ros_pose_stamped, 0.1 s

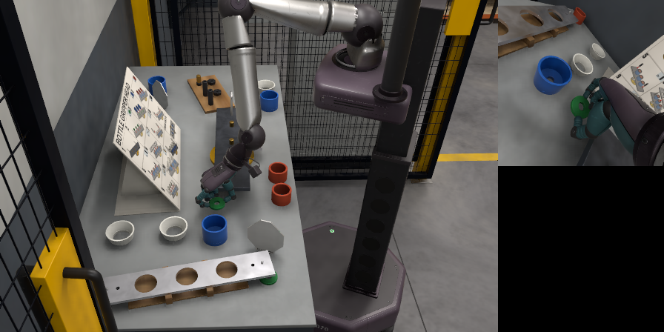R 343 390 35, 0 0 -100, 74 67 0, 27, tips 16 19 107, 16 76 108, 6 45 65, -10 42 57, -22 41 52. Base. Camera -118 1324 1033, 28 -72 -63, -93 -36 0
pose: {position: {x: 0.3433, y: 0.3901, z: 0.0347}, orientation: {x: -0.408, y: -0.913, z: 0.001, w: 0.001}}
gripper: {position: 0.0267}
thumb: {thumb_x: 0.0158, thumb_y: 0.0185, thumb_z: 0.1067}
index: {index_x: 0.0162, index_y: 0.0756, index_z: 0.1075}
middle: {middle_x: 0.0063, middle_y: 0.0448, middle_z: 0.0645}
ring: {ring_x: -0.0098, ring_y: 0.0420, ring_z: 0.0573}
little: {little_x: -0.0217, little_y: 0.0413, little_z: 0.0520}
base: {forward: 0.0000, left: 0.0000, turn_left: 0.000}

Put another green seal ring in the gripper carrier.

pose: {position: {x: 0.3445, y: 0.3901, z: 0.0759}, orientation: {x: -0.412, y: -0.911, z: 0.002, w: 0.002}}
gripper: {position: 0.0116}
thumb: {thumb_x: 0.0161, thumb_y: 0.0228, thumb_z: 0.1057}
index: {index_x: 0.0165, index_y: 0.0713, index_z: 0.1066}
middle: {middle_x: 0.0063, middle_y: 0.0449, middle_z: 0.0645}
ring: {ring_x: -0.0099, ring_y: 0.0421, ring_z: 0.0571}
little: {little_x: -0.0212, little_y: 0.0406, little_z: 0.0526}
